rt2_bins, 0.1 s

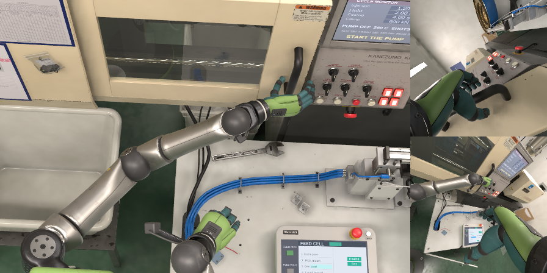R 391 0 1451, 0 0 -100, 90 44 0, 96, tips 15 -12 123, 21 106 124, 4 106 125, -13 107 122, -28 104 102. L 842 253 1322, 80 57 -20, -58 82 0, 58, tips 15 -8 124, 21 -81 126, 4 -81 125, -13 -80 122, -27 -83 109. Camera 133 -296 2916, 24 32 -92, 84 -54 4

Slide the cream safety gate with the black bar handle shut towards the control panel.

0 128 128 128 128 128 128 0 128 128 128 128 128 128 128 128 128 128 128 128 128 128 128 124 126 128 128 128 128 90 128 132 128 128 123 128 128 123 128 128 124 128 128 124 129
